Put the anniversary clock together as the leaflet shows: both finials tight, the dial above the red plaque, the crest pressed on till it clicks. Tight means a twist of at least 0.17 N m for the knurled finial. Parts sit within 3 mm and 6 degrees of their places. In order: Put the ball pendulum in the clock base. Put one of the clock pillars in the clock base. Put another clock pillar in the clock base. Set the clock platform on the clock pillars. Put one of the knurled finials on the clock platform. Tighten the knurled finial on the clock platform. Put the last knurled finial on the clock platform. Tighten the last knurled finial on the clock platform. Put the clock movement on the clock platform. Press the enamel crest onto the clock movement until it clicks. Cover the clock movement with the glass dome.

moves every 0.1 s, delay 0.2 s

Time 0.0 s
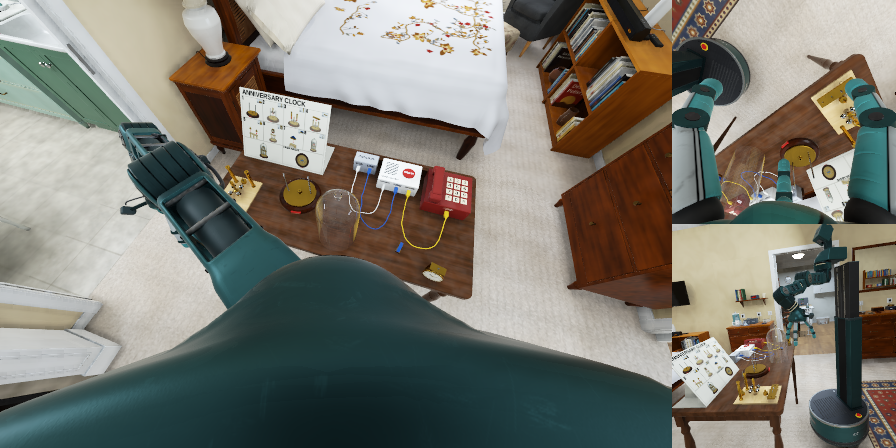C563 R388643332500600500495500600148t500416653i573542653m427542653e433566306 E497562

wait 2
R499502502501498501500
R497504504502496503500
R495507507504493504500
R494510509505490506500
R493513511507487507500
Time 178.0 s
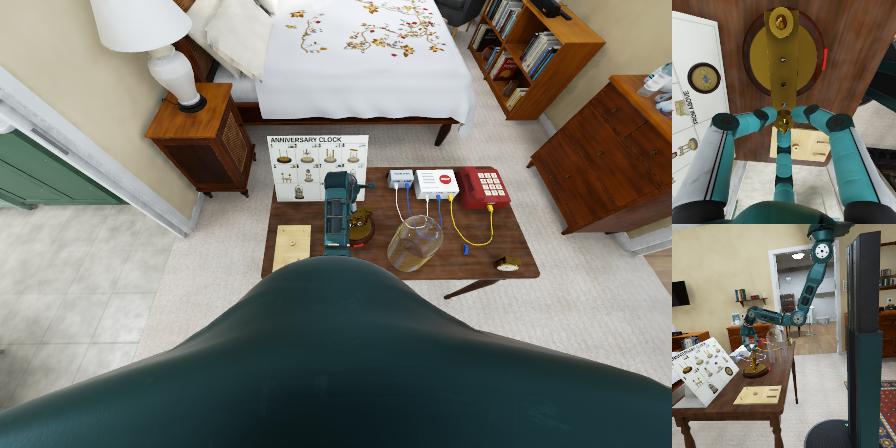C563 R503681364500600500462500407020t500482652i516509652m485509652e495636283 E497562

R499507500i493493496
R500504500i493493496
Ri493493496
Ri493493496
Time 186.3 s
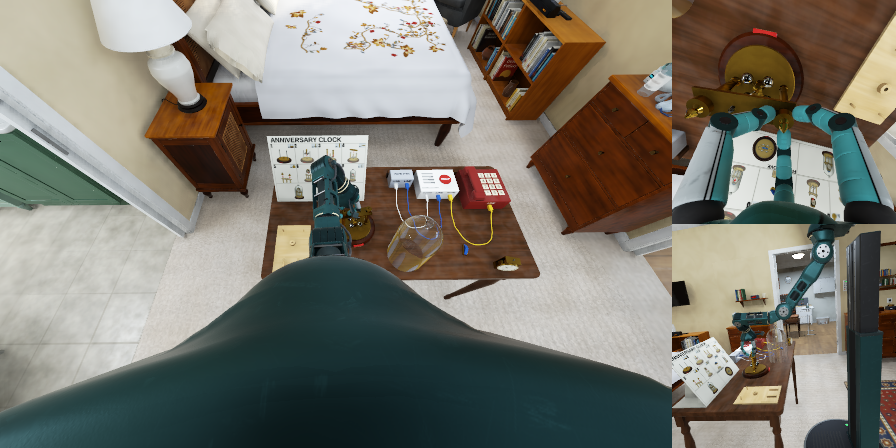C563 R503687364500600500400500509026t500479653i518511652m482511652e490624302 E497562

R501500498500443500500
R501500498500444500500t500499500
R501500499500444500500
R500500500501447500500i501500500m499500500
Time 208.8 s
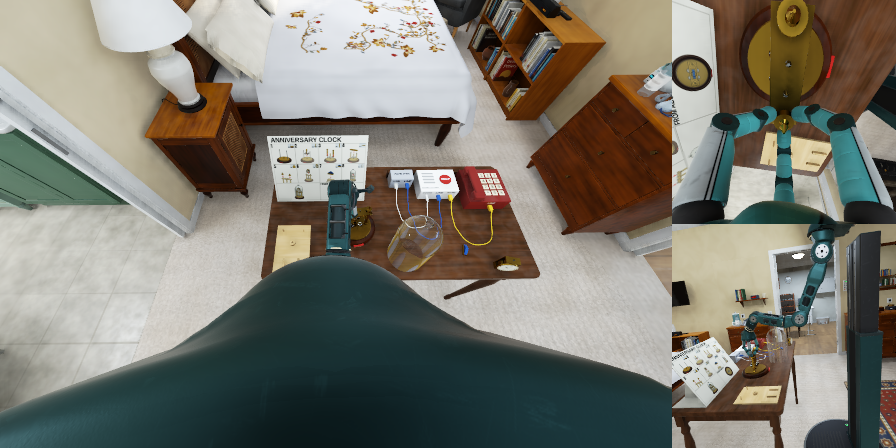C563 R503687363501600500471501404022t500481653i517510652m483510653e495637281 E497562

R499501500500553500500t500506497i492496496m512493495
R499500500500556499500t500507496i491495495
R499499500500556499500t500508496i491495495m511493494
R500499500500556500500i491495495
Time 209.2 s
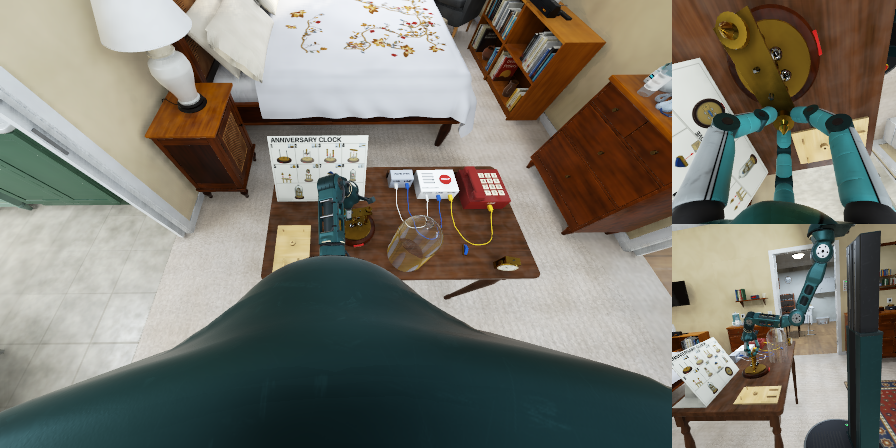C563 R503688363500600500422500437020t500482652i516509652m484509653e493635285 E497562

R500499501500556500500
R500499501500556500500
R500499501500555500500
R500499500500552500500
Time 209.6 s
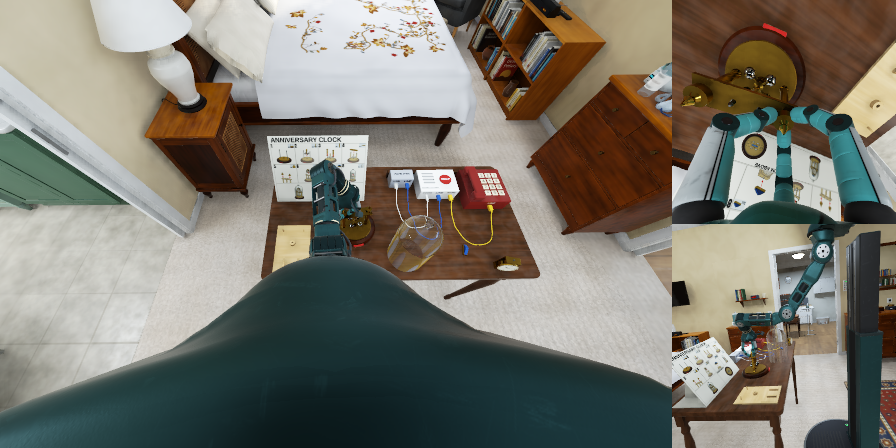C563 R503688363500600500401500511019t500482652i515509652m484509652e490627297 E497562

R501499500499534500500
R501499500499514500500
hold
hold
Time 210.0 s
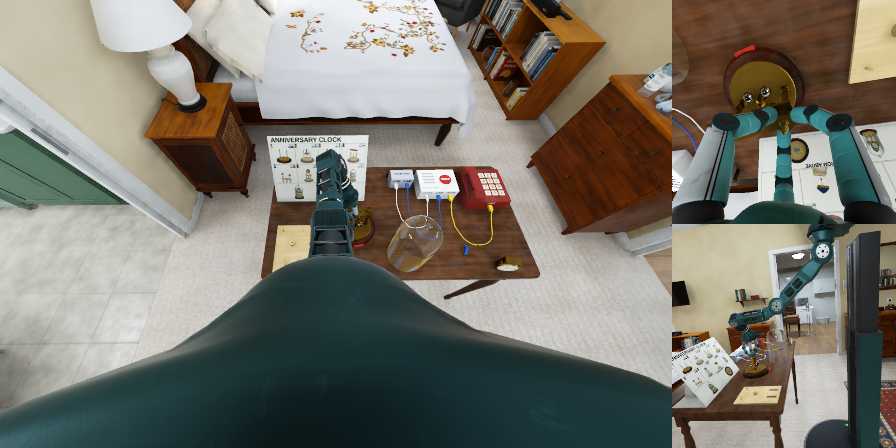C563 R503688363501600500424501565019t500482652i516509652m484509652e492616309 E497562

R500499500500498501500t500506497i492496496m508495496
R500499500500493501500t500502499i497499499m503498499
R500499500501475500500t500499500i501500500m499500500
R499500500501457500500t500499500i501501500m499501500
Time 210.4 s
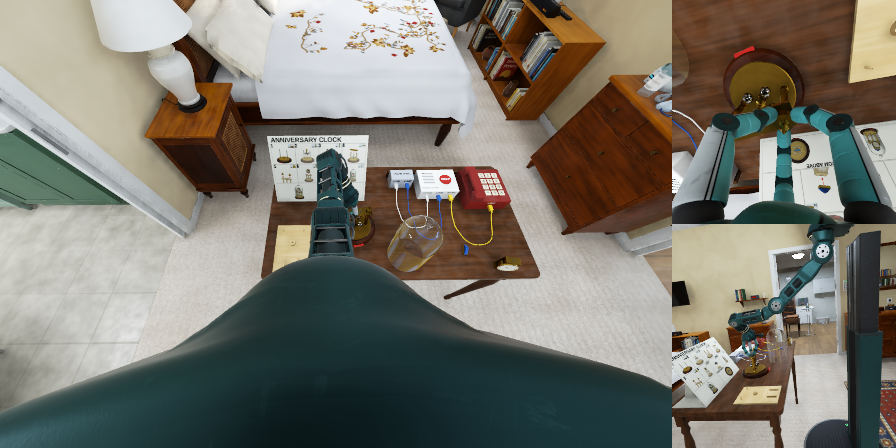C563 R503688363500600499423500564020t500482652i516509652m484509652e492615310 E497562

R499500499500446500500t500498500i501501500m498501500
R500500499500443500500t500498500i502501500m498501500
R500500499500443499500t500498500m498501500
R500501499500444499500m498501500
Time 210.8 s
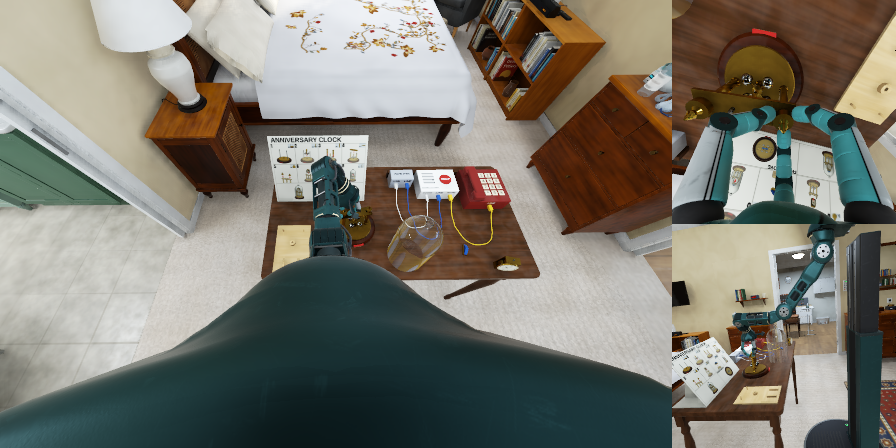C563 R503688363500600500400500509024t500479652i518510652m482510653e490624301 E497562

R500501499500444500500i502501500m498501500
R501500500500444501500t500499500
R500500500500443500500t500499500
R500500500501447500500t500499500
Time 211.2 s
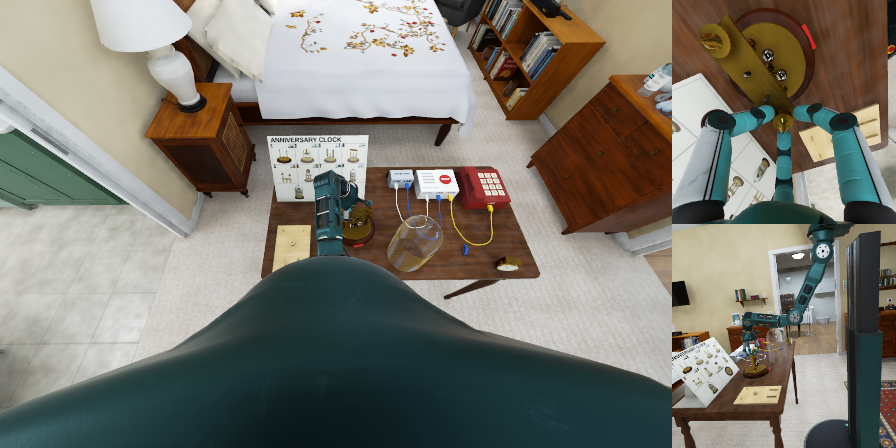C563 R503688363500600499424500435028t500478652i519511652m480511652e492633288 E497562

R500501500501466500500
R501500500501486500500
hold
hold
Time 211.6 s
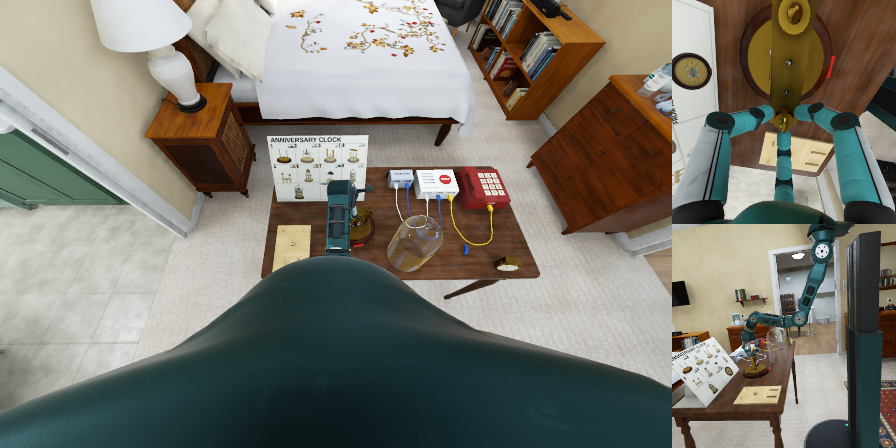C563 R503688363501600500475500403030t500477652i520512652m480512653e495637281 E497562

R500500500500502501500t500502500i498499500m503499500
R500500500500504501500t500504500i496498500m504497500
R500500500500504500500t500504500
R500500500499507500500t500504500i496498500m505497500
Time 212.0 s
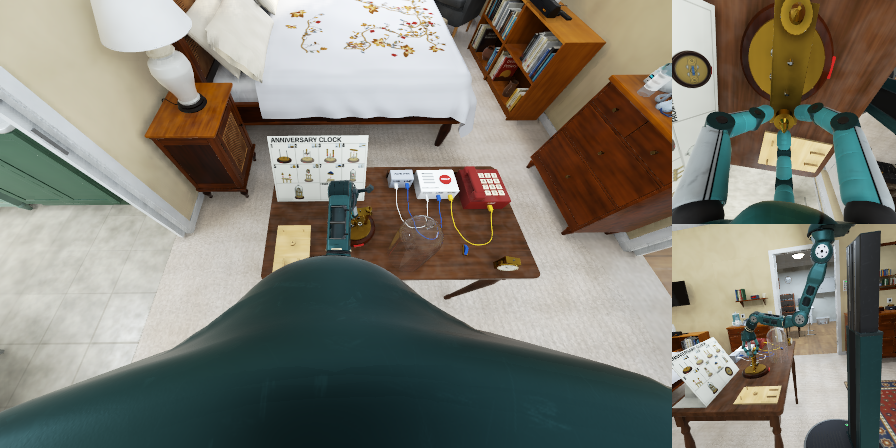C563 R503688363500600501474501403028t500478652i520511652m481511653e496637280 E497562

R500500500499524500500t500502500i496497500m505497500
R500500500500543500500t500502499i496498498m504498498
R500500500500553500500t500506497i493496496m508495495
R500500501500556500500t500509496i490494494m511494493
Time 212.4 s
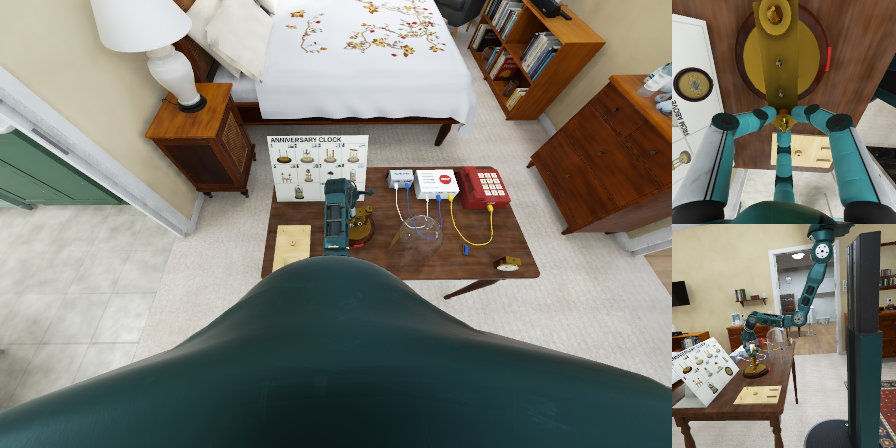C563 R503688363500600500452500412022t500480653i516510653m484509654e495636282 E497562

R500500501500556499500i491495495
R500500500500556499500
R500499500500556500500
R499499500500556500500m510494495
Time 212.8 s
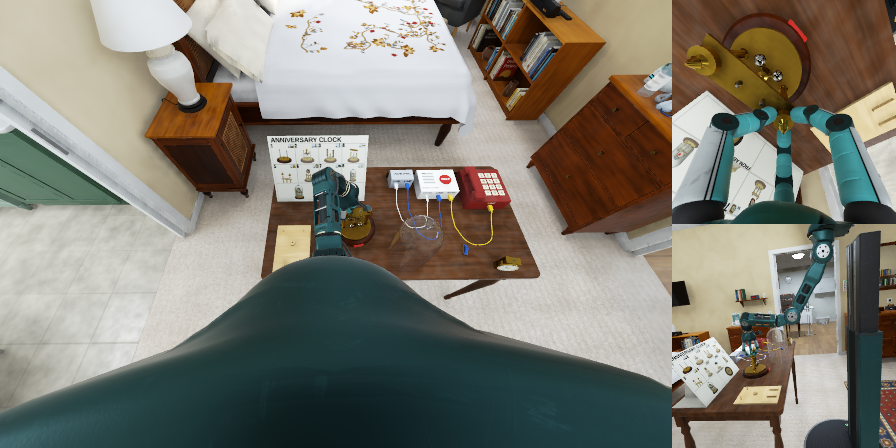C563 R503688363500600500404500472019t500481652i515509652m485509652e491631291 E497562

R500499500500556500500
R500499500499552500500
R500499500499534500500
R500499499
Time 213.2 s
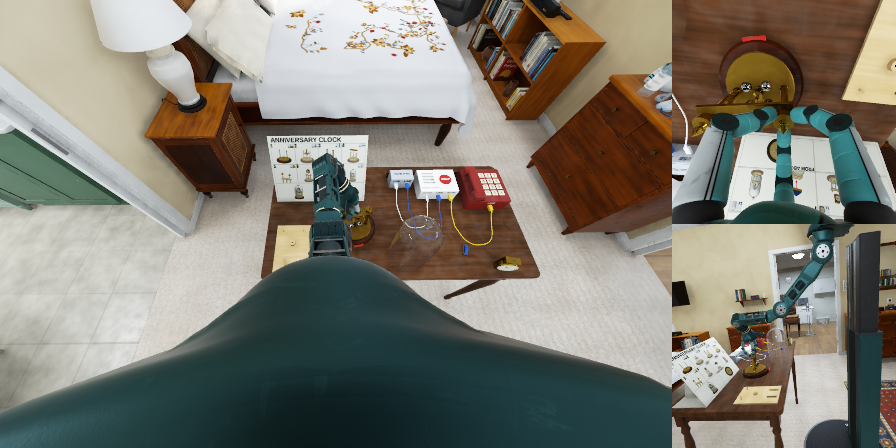C563 R503688363500600501412500548019t500481652i515509652m485509652e490621304 E497562

hold
hold
R500500500500498500500t500506497i494496497m508495496
R500500500500493500500t500502499i498499499m503498499
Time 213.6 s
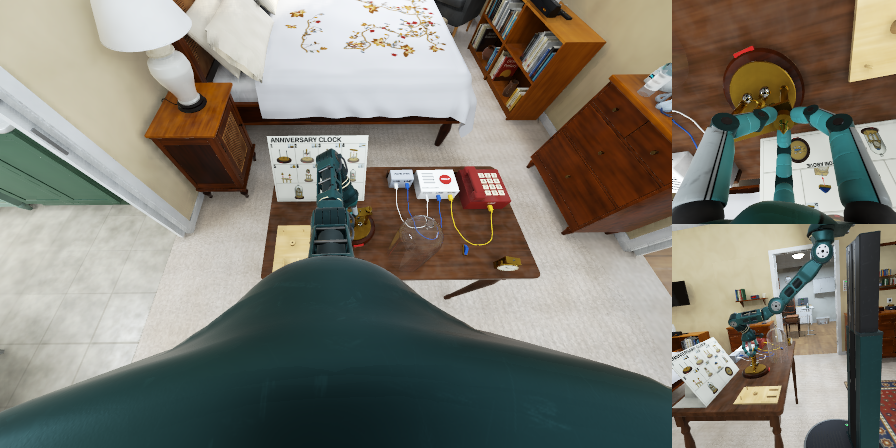C563 R503688363501600500424501565019t500482652i515509652m485509652e492616310 E497562

R500500500500475500500t500499500i501500500m499500500
R500500500500457501500t500499500m499501500
R500501500500446500500t500498500i501501500m498501500
R500501499501443500500t500498500i502501500m498501500
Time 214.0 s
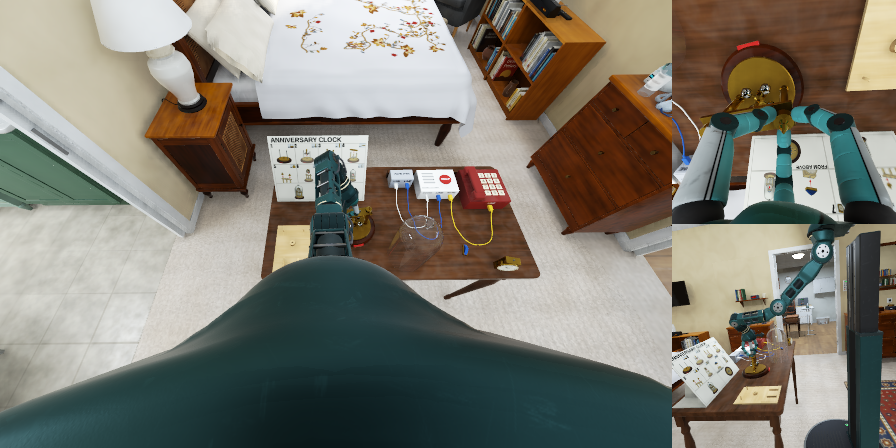C563 R503688363500600500411500546022t500480652i517510652m484509653e491618308 E497562

R500500499501443500500t500498500i502501500m498501500
R500500499500444500500m497502500
R500500499500444499500i502501500
R500500499500444500500t500499500
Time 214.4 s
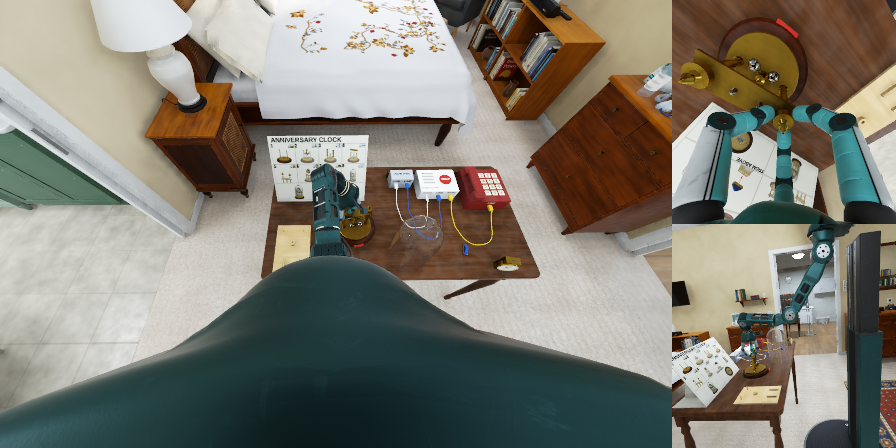C563 R503688363499600500405499469027t500478652i519511652m482511652e491630294 E497562

R501500500501443500500
R501500501501447500500
R501500501501466500500
hold
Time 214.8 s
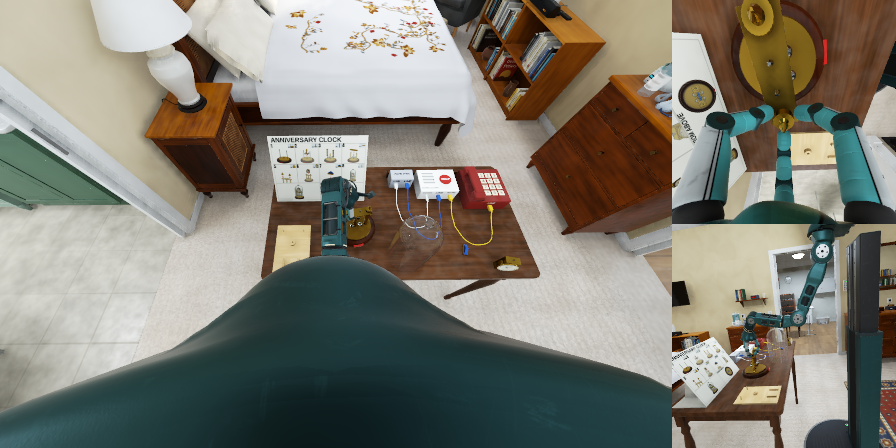C563 R503688363500600500456500410030t500477652i520512652m480512653e494636283 E497562

R501501500500498500500
hold
hold
R500500499500502500500t500502500i498499500m503499500
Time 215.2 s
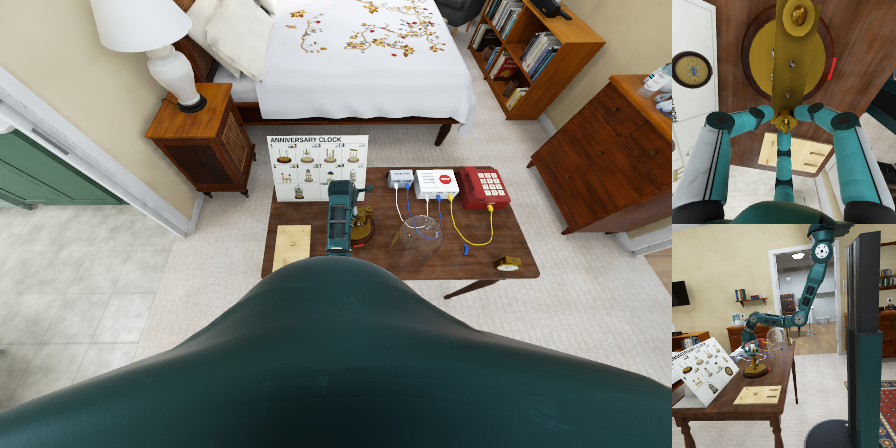C563 R503688364501600500475501403030t500477652i520512652m480512653e495637281 E497562

R500500499500503500500t500505500i496498500m504497500
R500500499500504500500
R500500500500507500500t500505500i496498500m505497500
R500500500499524501500t500500501i496498500m501500500
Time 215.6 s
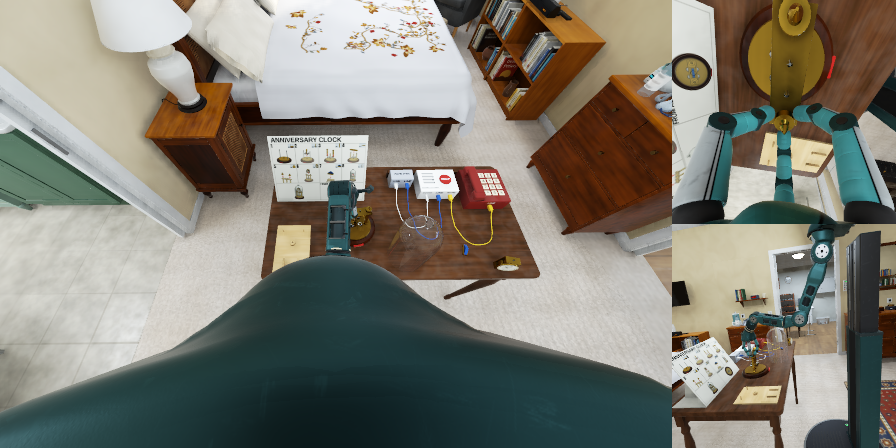C563 R503688363501600500472501404025t500480652i518510652m482510653e495637281 E497562

R500500499499543501500t500502499i498499499m503498498
R500500499500553500500t500505497i494497497m507496496
R500499500500555499500t500510495i491495495m511494494
R500499501500556499500
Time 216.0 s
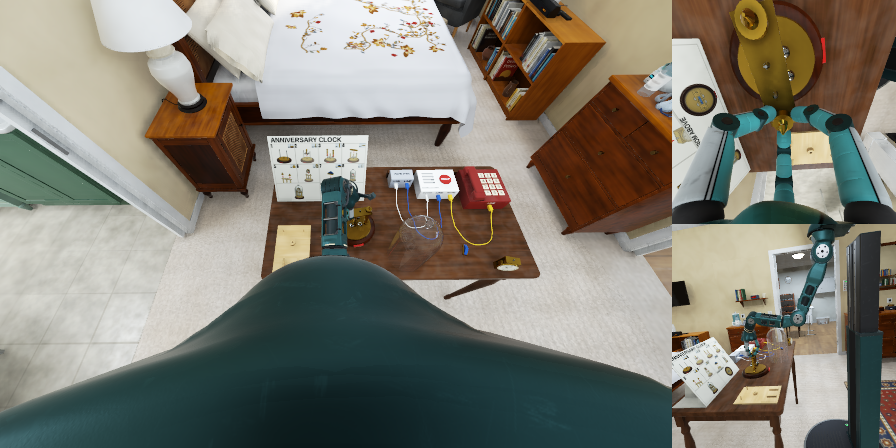C563 R503688363499600500436499423022t500480653i516509652m483510653e494636283 E497562

R500499501500557499500
R500499501500556500500m510494495
R500498501500555500500
R500498501500555500500
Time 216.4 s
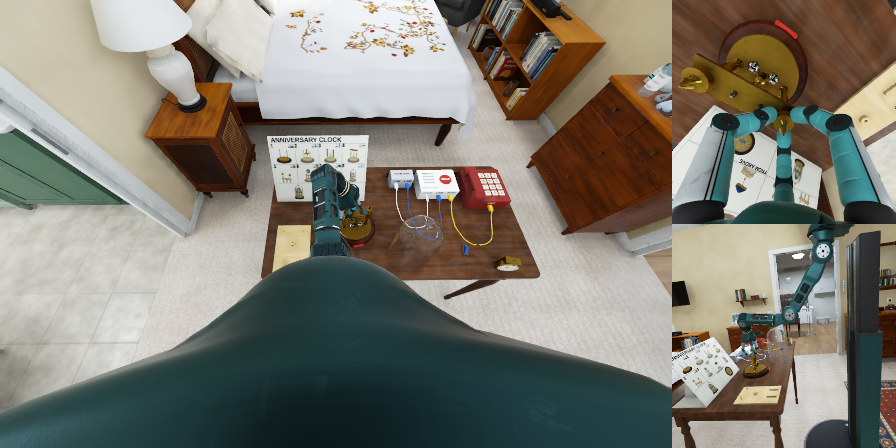C563 R503688363500600500400500492020t500482652i515509652m484509652e491629294 E497562

R500498501500552500500
R501498500500534500500
R501498500500514500500
hold
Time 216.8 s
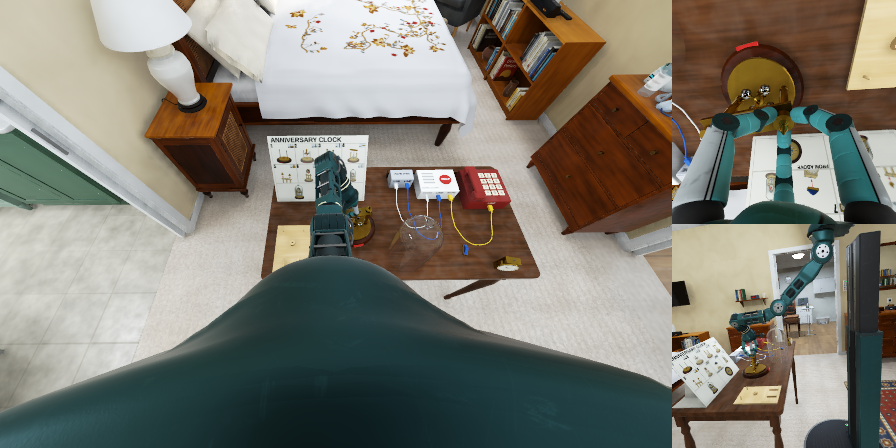C563 R503688363500600500421500561020t500482652i515509652m484509652e491618308 E497562

hold
R500498500500498500500t500506498i493496497m507495497
R500499500500494500500t500502499i498499499m502498499
R500499500500476500500t500499500i501500500m499500500
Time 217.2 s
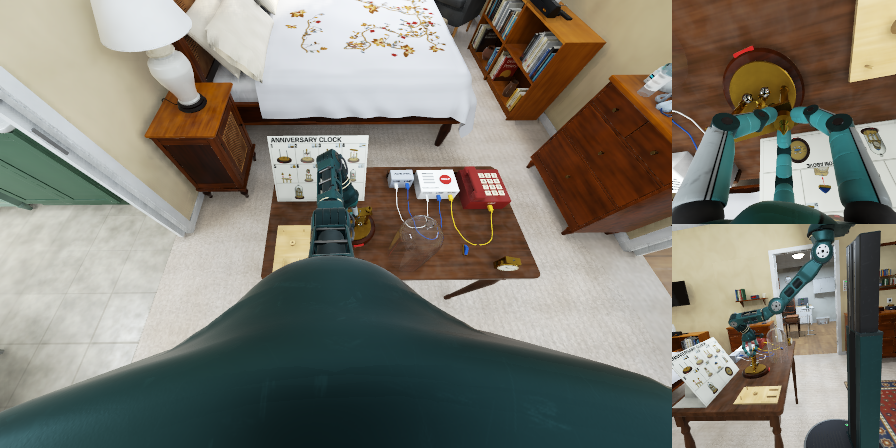C563 R503688363500600500424500565020t500482652i515509652m484509652e492616310 E497562

R500500500500456500500t500499500i501501500m499501500
R500500499500445500500t500498500i501501500m498501500
R500500499500443500500t500498500i502501500m498501500
R500500500500444500500t500498499i502501499m498501499
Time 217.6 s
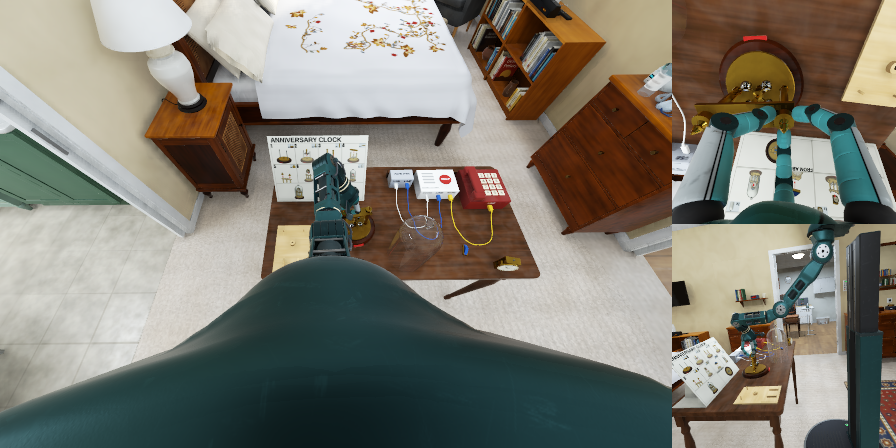C563 R503688363500600500404500528024t500480653i518510652m483510652e491621305 E497562

R500500500500444500500t500498500i502501500m498501500
R500501500500444500500m498501500
R500501499500443500500
R500500499501443500500t500499500i501501500
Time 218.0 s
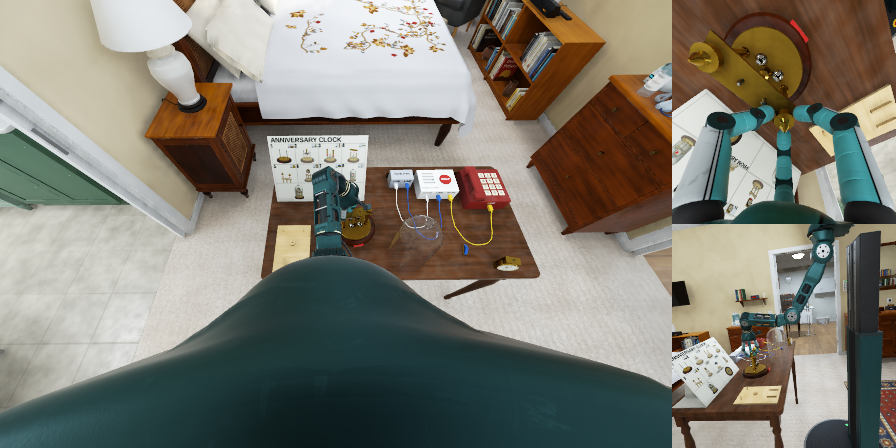C563 R503688364500600499413500451028t500478652i519511652m481511652e491631291 E497562

R500500499501447500500
R501500500501466500500
hold
R500500500
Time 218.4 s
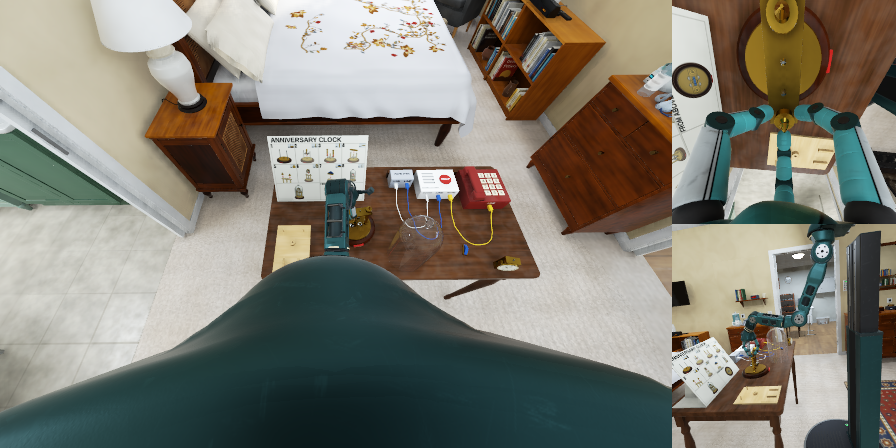C563 R503688364501600500470500405030t500477652i520512652m480512652e495636282 E497562

hold
R499500500500500500500
hold
Rt500504500i496498500m504498500
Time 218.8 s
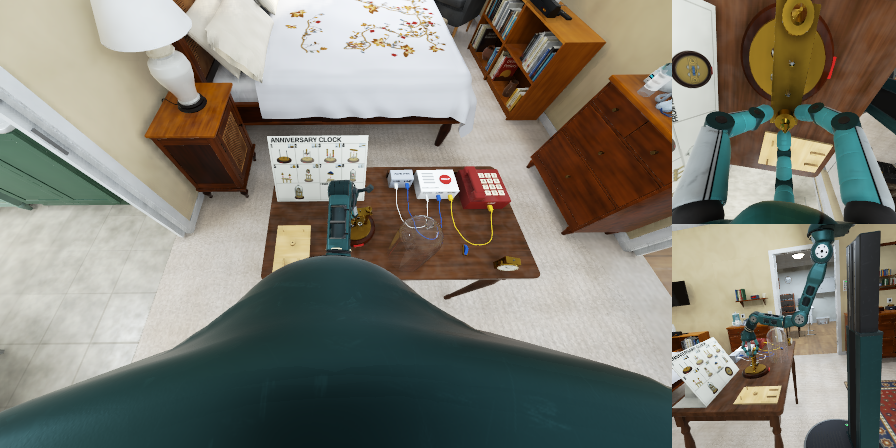C563 R503688363500600500475501403030t500476652i520512652m480512652e496637280 E497562

R500500500500502500500i492495500
R500500499500504500500t500504500i496498500
R500500499500504500500t500504500i501500500m504498500
R500500500499515500500t500505500m501499500
R500501500499534501500t500502499i494497498m503498499
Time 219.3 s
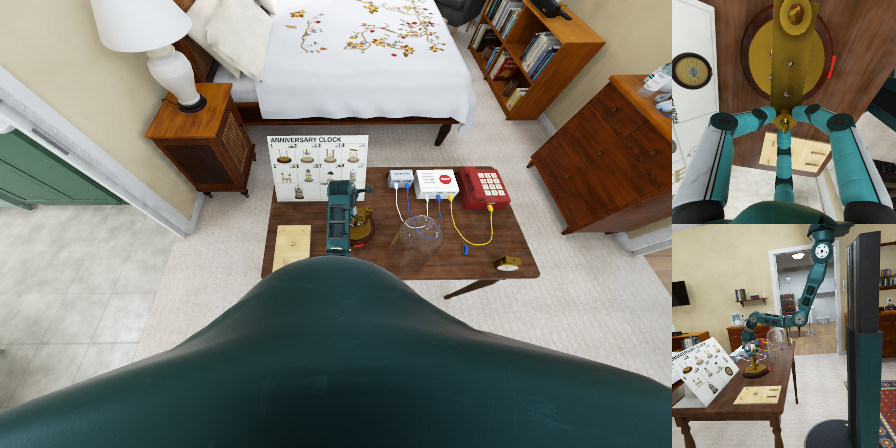C563 R503688363500600501472501404023t500480652i517510653m483510652e495637281 E497562

R500501500500550500500t500504498i491495497m506497497
R500501499500555499500t500505497i491495496m507496496
R499500500500556499500t500506497m507496496
R499500501500556500500t500507497i492495497m508495496
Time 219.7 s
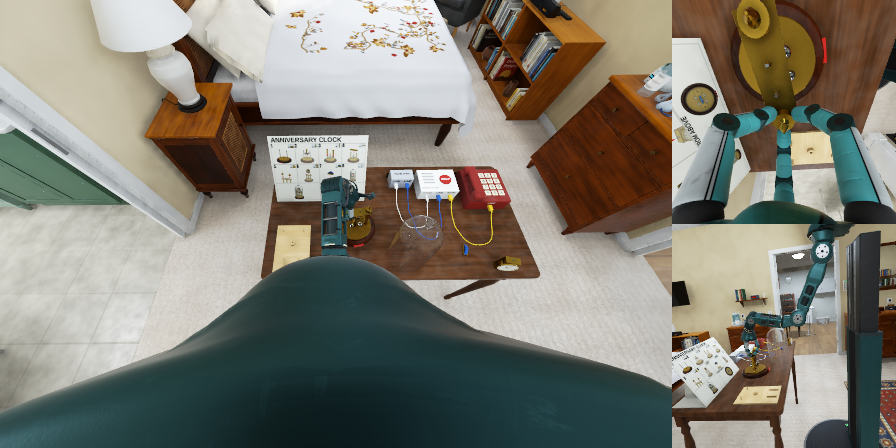C563 R503688363500600500436500423021t500481653i516509652m484509652e493635284 E497562

R499500501500556500500t500508496i491495496m509494495
R499500500500555500500m509494495
R499500500500555500500i490494495m509494495
R499499500500556500500
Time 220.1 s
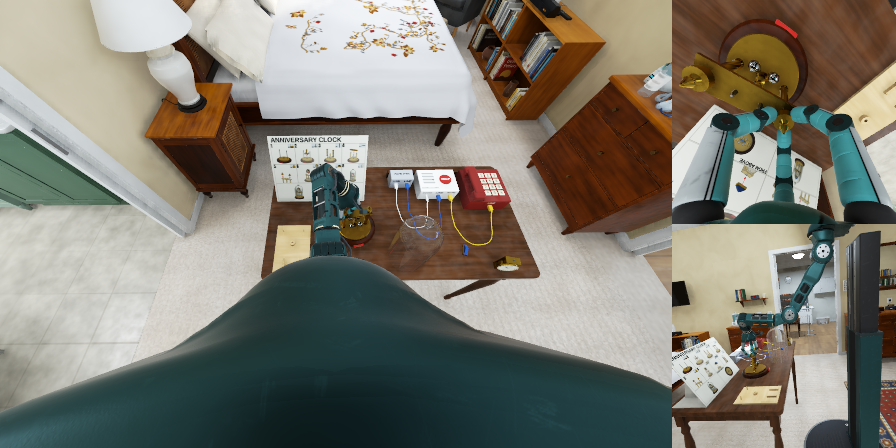C563 R503688363500600500400500491020t500481652i516509652m485509652e490628296 E497562

R500499500499544500500
R500499500499523500500m509494496
Rt500506497i492495496m507494496
Rt500505498i494496497m505495497
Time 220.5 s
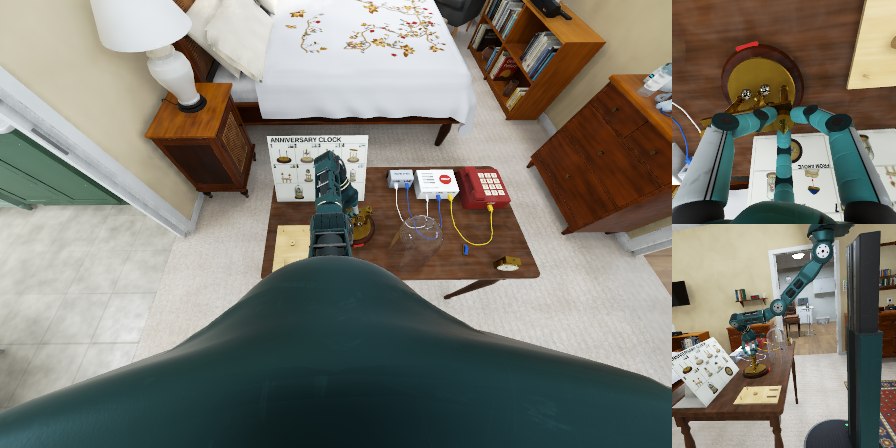C563 R503688363501600500420500560019t500482652i515509652m485509651e491617309 E497562

Rm505495497
Rm505495497
Rt500504498i495497498m504496498
R500499500500499500500t500501499i498499499m501499499
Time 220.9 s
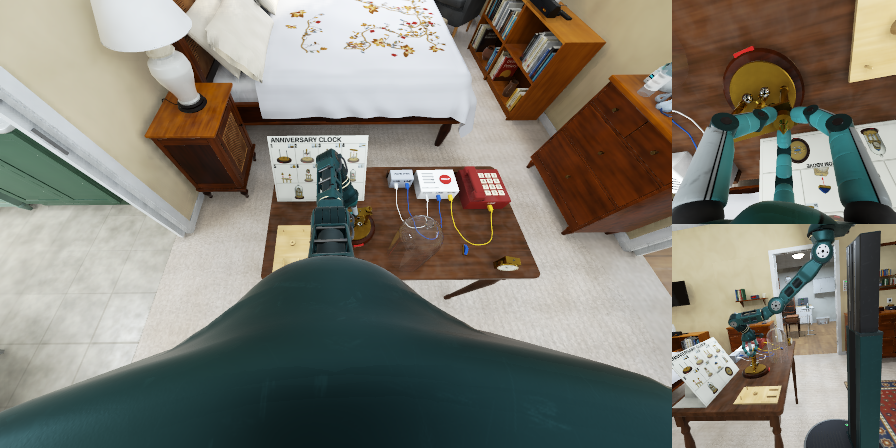C563 R503688363500600500424501565020t500481652i515509652m484509652e492615311 E497562

R500500500500494500500t500499500i501500500m499500500
R499500500501476500500t500499500m499501500
R499501500501456500500t500498500i501501500m498501500
R500501499500446500500t500498500i502501500m498501500
R501500499500443500500m498501500
